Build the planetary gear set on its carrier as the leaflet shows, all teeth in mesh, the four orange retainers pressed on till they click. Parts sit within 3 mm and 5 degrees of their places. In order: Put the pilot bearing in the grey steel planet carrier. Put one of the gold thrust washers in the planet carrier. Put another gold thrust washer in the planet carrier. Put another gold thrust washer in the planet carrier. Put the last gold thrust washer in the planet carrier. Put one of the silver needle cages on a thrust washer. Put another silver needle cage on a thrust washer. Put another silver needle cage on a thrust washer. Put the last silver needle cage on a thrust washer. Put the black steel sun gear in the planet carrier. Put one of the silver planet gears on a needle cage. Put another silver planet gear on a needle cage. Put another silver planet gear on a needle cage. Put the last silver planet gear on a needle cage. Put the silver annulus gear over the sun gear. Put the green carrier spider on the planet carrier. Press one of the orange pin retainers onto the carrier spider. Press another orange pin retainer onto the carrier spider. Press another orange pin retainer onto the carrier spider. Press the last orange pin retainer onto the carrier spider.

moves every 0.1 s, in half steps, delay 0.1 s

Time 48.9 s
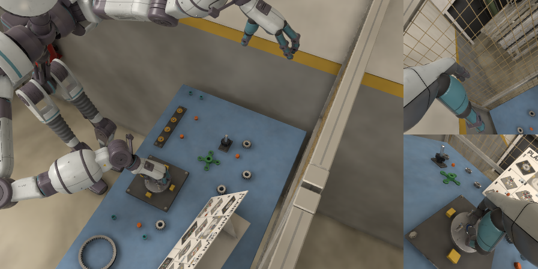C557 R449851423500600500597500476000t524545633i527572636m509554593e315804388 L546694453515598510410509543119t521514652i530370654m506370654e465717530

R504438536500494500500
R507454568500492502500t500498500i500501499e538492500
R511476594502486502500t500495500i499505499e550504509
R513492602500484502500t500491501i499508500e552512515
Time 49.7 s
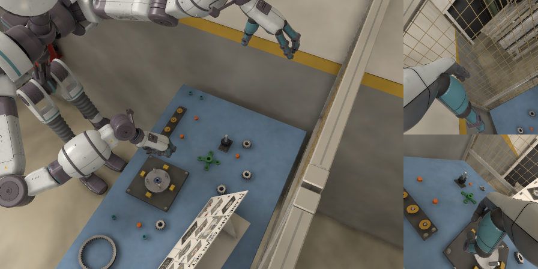C557 R453839450500600500600500491016t524532635i526584635m509554593e330804390 L546694453515598510410509543119t521514652i530370654m506370654e465717530

R511516604500480500500
R511518604500482500500
R511518598502482500500
R509516588502482500500
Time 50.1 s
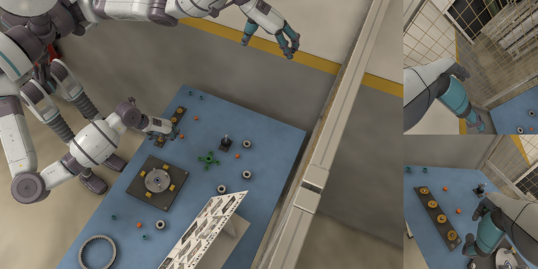C557 R455842471500600500600500504023t524528634i525589635m509554593e341810397 L546694453515598510410509543119t521514652i530370654m506370654e465717530

R507516570500484500500e538512524
R505518554500486500500e528508518
R504520532500488500500
R502518516502490500500
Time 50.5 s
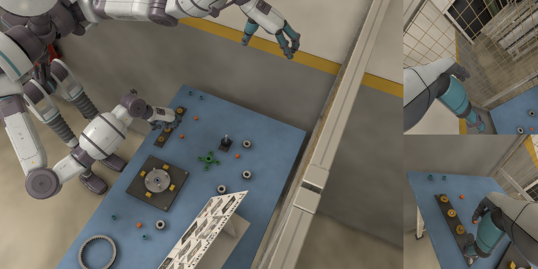C557 R456846486499600500599501515024t524528634i525589635m509554593e349813402 L546694453515598510410509543119t521514652i530370654m506370654e465716530

R500510504
R500504500
hold
hold
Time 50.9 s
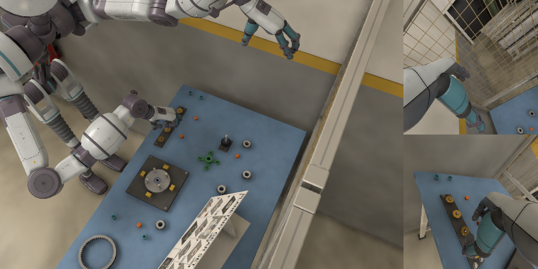C557 R457848488499600500598501520024t524528634i525589635m509554593e350814403 L546694453515598510410509543119t521514652i530370654m506370654e465717530

hold
R498510504
R498520508500500498500
R498530508
R498532502t500502500i500498500
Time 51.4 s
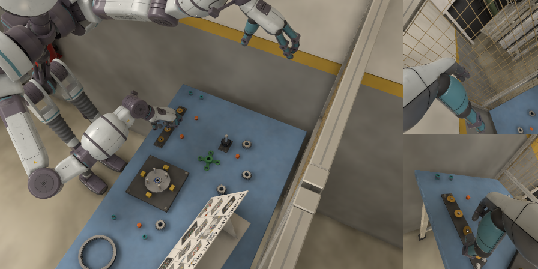C557 R457851489500600500598500520024t524528634i525589635m509554593e349815403 L546694453515598510410509543119t521514652i530370654m506370654e465717530

R498528500t500505500i501495500
R500518500
Ri501495500
Rt500502500i500495500
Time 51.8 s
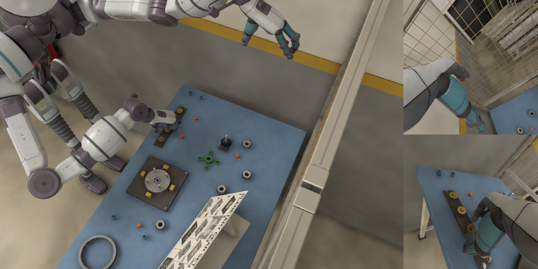C557 R456856489500600500598500520017t524532634i526584635m509554593e348818404 L546694453515598510410509543119t521514652i530370654m506370654e465717530

Ri500495500
Rt500502500i500495500
Rt500503500i501495500
Rt500504500i501495500
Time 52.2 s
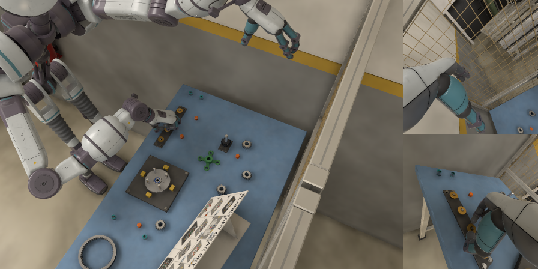C557 R456856490500600500598500520011t524534634i526578635m509554593e348818405 L546694453515598510410509543119t521514652i530370654m506370654e465717530

Rt500501500i500499500
Rt500501498i500498498m500500499
R500496500t500503497i500496497m500500496
R500488498t500505497i501494497
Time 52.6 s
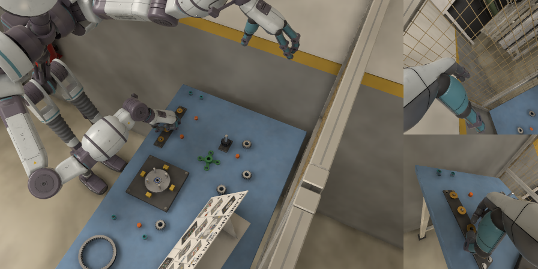C557 R456856489500600500598500520011t524535633i526577635m509554592e348818405 L546694453515598510410509543119t521514652i530370654m506370654e465717530

R500476496m500500496
R498468488t500504498m500500496
R492466466498502500500m500500496e488472476
R485470438m500500496e466466464
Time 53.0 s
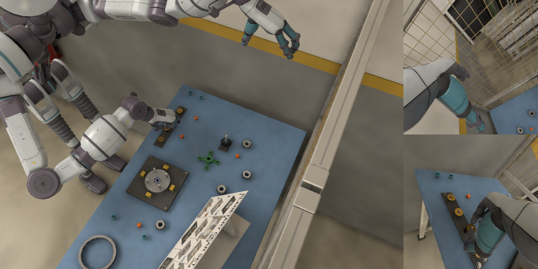C557 R456851488500600500598499520010t524535633i526577635m509555587e348816404 L546694453515598510410509543119t521514652i530370654m506370654e465717530

R479476412500502500500e445464453
R477482394500504500500m500500496e429464451
R475482386e423460453
R475482386m500500496e423458457
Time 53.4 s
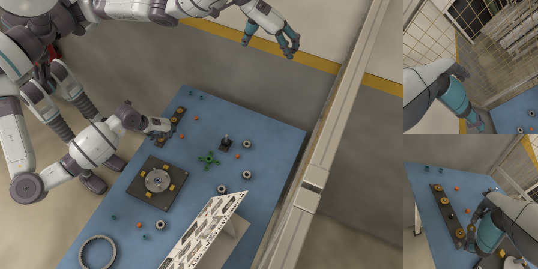C557 R452846470501600499598500517010t524535633i526577635m509555582e338809395 L546694453515598510410509543119t521514652i530370654m506370654e465717530

R475484388500502502500e422458461
R475486388m500501498e426460465
R475482388500504500500e426458469
R473484390
